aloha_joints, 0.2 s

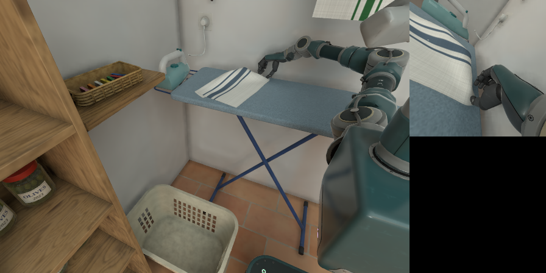R joints 61 109 -70 69 134 -39 -42, 378 -734 901, 29 -7 -96, 93 -23 30, 27, tips 14 25 124, 21 68 125, 4 67 125, -12 68 122, -27 70 109. Torso joints 528. Camera 221 311 1320, 33 -70 -63, -91 -42 0
[1.060, 1.898, -1.224, 1.206, 2.341, -0.679, -0.730, 0.28, 0.014, 0.025, 0.124, 0.021, 0.068, 0.125, 0.004, 0.067, 0.125, -0.012, 0.068, 0.122, -0.027, 0.070, 0.109, 0.528]

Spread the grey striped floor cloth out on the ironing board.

[1.054, 1.902, -1.208, 1.210, 2.330, -0.686, -0.716, 0.35, 0.014, 0.019, 0.125, 0.021, 0.068, 0.125, 0.004, 0.066, 0.125, -0.012, 0.068, 0.122, -0.028, 0.070, 0.109, 0.528]
